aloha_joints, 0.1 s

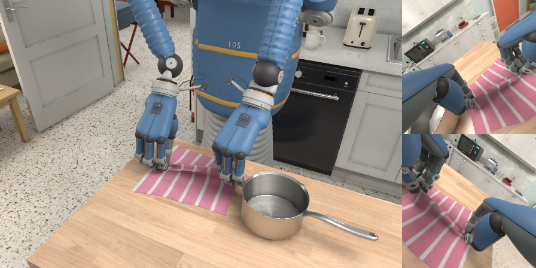R joints 122 5 35 106 -122 -37 115, 688 -27 25, 0 0 -100, 99 10 0, 3, tips 28 65 195, 36 95 198, 7 92 198, -22 93 194. L joints 136 -2 4 113 -6 13 2, 693 205 64, -1 -1 -100, -99 13 1, 0, tips 25 -62 198, 37 -84 201, 8 -81 198, -22 -81 194. Torso joints 329. Camera 1427 462 737, -74 -36 -57, -43 90 1
[2.382, -0.028, 0.068, 1.970, -0.099, 0.230, 0.031, 0.00, 0.025, -0.062, 0.198, 0.037, -0.084, 0.201, 0.008, -0.081, 0.198, -0.022, -0.081, 0.194, 2.125, 0.082, 0.606, 1.848, -2.130, -0.645, 2.014, 0.02, 0.028, 0.065, 0.195, 0.036, 0.095, 0.198, 0.007, 0.092, 0.198, -0.022, 0.093, 0.194, 0.329]

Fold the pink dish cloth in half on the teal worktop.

[2.382, -0.028, 0.068, 1.970, -0.099, 0.230, 0.031, 0.00, 0.030, -0.097, 0.185, 0.035, -0.062, 0.192, 0.008, -0.074, 0.195, -0.022, -0.082, 0.194, 2.124, 0.079, 0.605, 1.847, -2.125, -0.643, 2.010, 0.03, 0.027, 0.062, 0.196, 0.036, 0.095, 0.198, 0.007, 0.092, 0.198, -0.022, 0.092, 0.194, 0.329]
